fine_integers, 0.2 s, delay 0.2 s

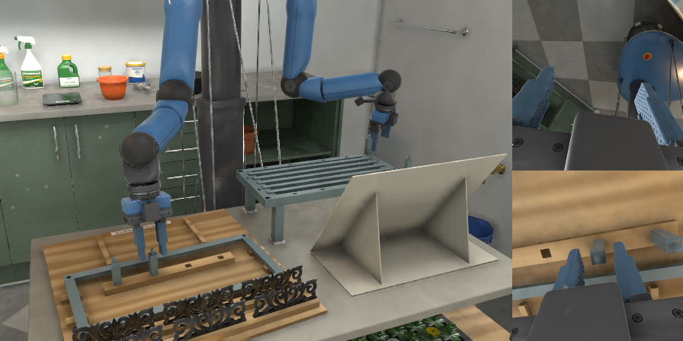R 510 -511 931, 22 -2 -98, -8 -100 0, 36. L 267 408 968, -21 15 -97, 34 -92 -21, 94. Base. Camera 1412 -826 1492, -78 50 -37, 53 85 2
50994,-51127,93136,31116,-1219,3461,3613,26711,40814,96840,-28989,-5366,2624,9400,0,0,0

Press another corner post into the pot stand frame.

51408,-51165,91426,31106,-1228,3461,13,26732,40811,96832,-28987,-5365,2627,9400,14,-2,-1
